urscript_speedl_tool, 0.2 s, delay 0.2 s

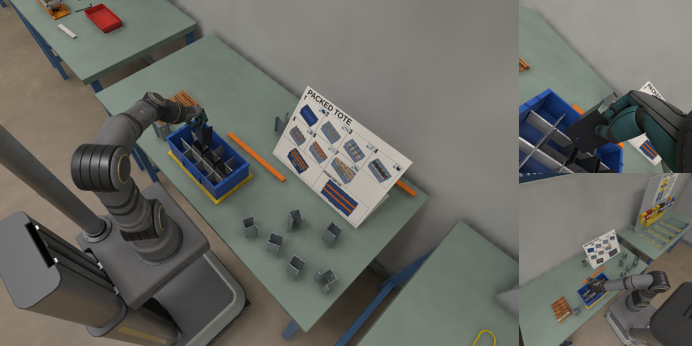R -201 823 693, 7 100 5, 79 -9 61, 0, tips 12 33 104, 17 44 105, 2 43 105. Base. Camera 1031, 0 85 52, 100 0 0

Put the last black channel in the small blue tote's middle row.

speedl(in_tool([0.093, -0.041, -0.006, 0.00, -0.01, -0.10]), a=5)
rq_move(255)
set_thumb([0.000, 0.000, 0.000])
set_index([0.000, 0.000, 0.000])
set_middle([0.000, 0.000, 0.000])
set_base([0.000, 0.000, 0.00])
